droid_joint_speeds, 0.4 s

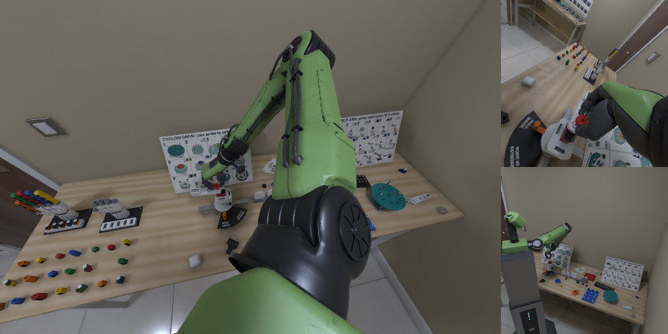R joints -50 116 116 0 82, 409 -312 208, -1 -3 -100, 74 67 -2, 18, tips 15 28 125, 23 63 125, 7 60 125, -10 43 56. Torso joints 822. Base. Head -58 50. Camera 91 -66 772, 34 -54 -77, -85 -53 0

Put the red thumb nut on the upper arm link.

[0.00, 0.00, -0.01, 0.01, 0.00, 0.97, 0.000, 0.000, 0.000, 0.000, 0.000, 0.000, 0.000, 0.000, 0.000, 0.000, 0.000, 0.000, -0.003, 0.000, 0.000, 0.000, 0.00, 0.00]
